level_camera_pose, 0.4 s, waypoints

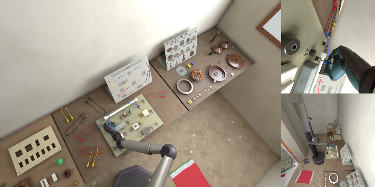R -133 1257 291, 6 45 89, -100 1 6, 0, tips 18 35 106, 19 56 108, 7 45 62, -10 43 56, -22 42 51. Base. Camera 1323, 8 91 40, 100 -9 0
R467814323506545589400501506000t500500500i500500500m500500500r500500500l500500500 B500500500

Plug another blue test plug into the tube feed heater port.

R467815323506545589400501506000t500506497i501494496
